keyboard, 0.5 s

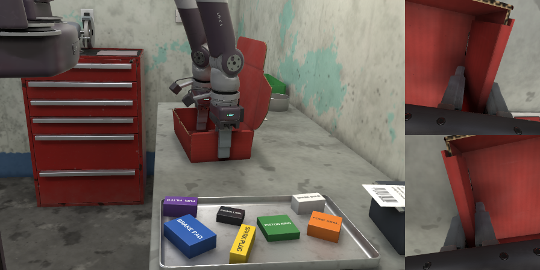R 60 333 862, 0 100 1, -24 0 97, 13. L 2 332 1096, -4 97 25, -23 -26 94, 25. Base. Camera 358, 1 32 95, 100 -3 0

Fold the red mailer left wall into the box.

R> r30 w3 z23 L> d2 r34 s6 k16 l4 z11
